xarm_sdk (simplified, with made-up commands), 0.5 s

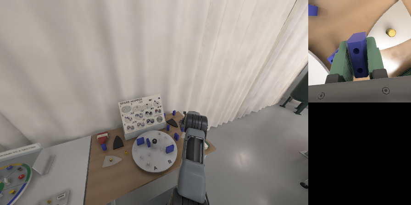R 560 -389 928, 40 -11 -91, -28 -96 0, 22. Base. Camera 20 132 1643, 78 -33 -54, -39 -92 0
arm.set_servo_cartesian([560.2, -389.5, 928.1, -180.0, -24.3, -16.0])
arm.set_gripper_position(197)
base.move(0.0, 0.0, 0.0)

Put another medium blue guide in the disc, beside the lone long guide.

arm.set_servo_cartesian([561.2, -389.3, 927.6, -180.0, -24.2, -16.0])
arm.set_gripper_position(107)
base.move(-29.0, 0.0, 0.0)
